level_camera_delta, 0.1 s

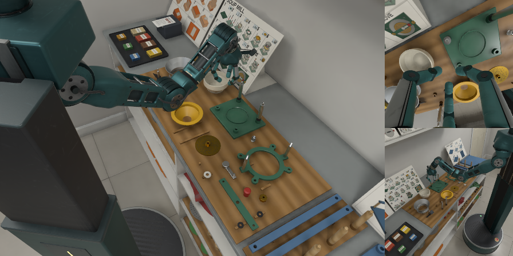R 139 706 873, 1 100 2, -44 2 -90, 33, tips 0 -25 153, 21 12 152, -21 12 152. Base. Camera 864, 0 76 65, 100 0 0

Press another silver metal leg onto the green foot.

R433502491499487501501i499500500m500500500 B500500500
